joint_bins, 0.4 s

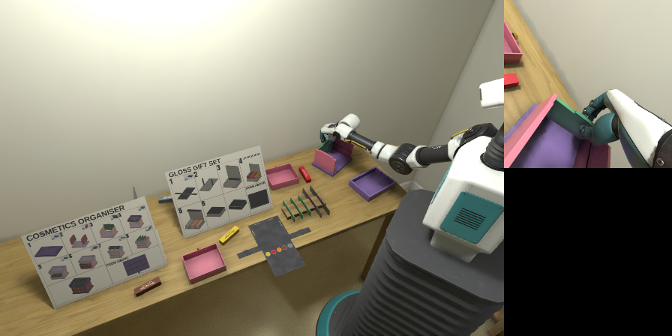R joints 33 21 54 7 -49 -1, 593 -476 883, 1 -20 -98, 98 -18 5, 8, tips 16 34 125, 25 57 126, 7 58 126, -10 43 56, -22 42 51. Torso joints 451. Base. Camera 125 815 1981, 43 -58 -69, -82 -58 -2

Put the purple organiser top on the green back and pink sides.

97 142 197 139 88 149 246 128 97 128 127 160 126 128 161 128 128 126 133 128 127 132 128 128 128 128
